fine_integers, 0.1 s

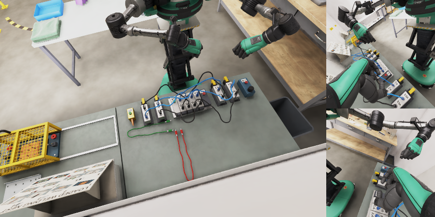R 427 -66 362, -26 3 -97, 12 99 0, 11, tips 17 28 106, 17 66 108, 6 43 74, -10 40 66, -21 39 59. L 524 173 362, -17 4 -98, 24 97 0, 11, tips 17 -28 106, 17 -66 108, 6 -43 74, -10 -40 66, -21 -39 60. Base. Camera 1030 -325 992, -46 4 -89, 26 96 -9
42686,-6556,36181,-1751,-28724,-236,1145,1709,2811,10603,1739,6576,10755,622,4337,7443,-975,3987,6596,-2137,3881,5940,52394,17287,36197,-3632,-29434,-291,1106,1738,-2844,10644,1742,-6578,10795,575,-4324,7404,-994,-3983,6567,-2116,-3923,5969,0,0,0

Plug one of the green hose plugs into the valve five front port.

42678,-6529,36188,-1748,-28724,-244,1135,1705,2806,10603,1687,6574,10744,619,4357,7415,-977,4031,6565,-2128,3872,5878,52388,17280,36207,-3633,-29433,-300,1140,1736,-2802,10729,1728,-6574,10786,567,-4327,7399,-997,-3976,6565,-2091,-3976,5914,302,-2713,57
